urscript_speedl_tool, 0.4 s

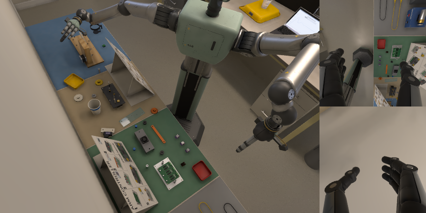R -514 977 1100, -28 2 -96, 62 -76 -20, 52, tips 0 -41 145, 23 29 147, 0 29 147, -23 30 147. L 464 833 371, 0 100 0, -88 0 -48, 126, tips 0 76 145, 23 -74 147, 0 -74 147, -23 -74 147. Base. Camera 2160, 7 84 53, 100 -8 0

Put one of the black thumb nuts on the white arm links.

speedl(in_tool([0.080, 0.000, 0.252, -0.09, 0.55, 0.29]), a=5) # right
rq_move(182) # right
set_thumb([0.000, 0.015, -0.001]) # right
set_index([0.000, -0.008, -0.001]) # right
set_middle([0.000, -0.006, -0.001]) # right
set_ring([0.000, -0.008, -0.001]) # right
speedl(in_tool([0.000, 0.000, 0.000, 0.00, 0.00, 0.00]), a=5) # left
rq_move(0) # left
set_thumb([0.000, 0.000, 0.000]) # left
set_index([0.000, 0.000, 0.000]) # left
set_middle([0.000, 0.000, 0.000]) # left
set_ring([0.000, 0.000, 0.000]) # left
set_base([0.000, 0.000, 0.000])
